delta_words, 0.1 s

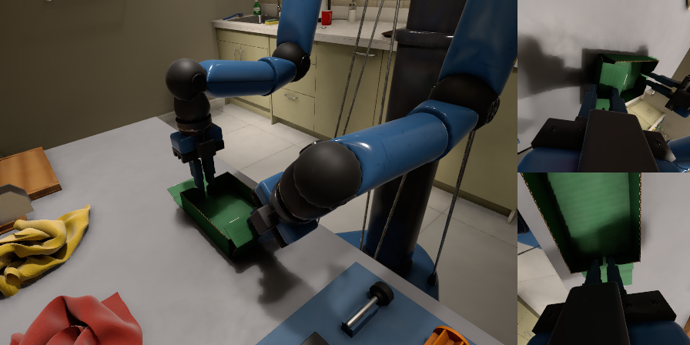R -144 381 581, -1 100 0, -80 -1 -60, 16. L -19 372 413, -38 78 50, -47 -63 62, 26. Base. Camera 1229, -3 53 85, 100 6 0

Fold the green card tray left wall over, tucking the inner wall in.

R right 1 down 14 away 1 tipright 1 close 1 L left 12 up 1 away 13 tipnear 7 tipright 5 close 1 B500500500
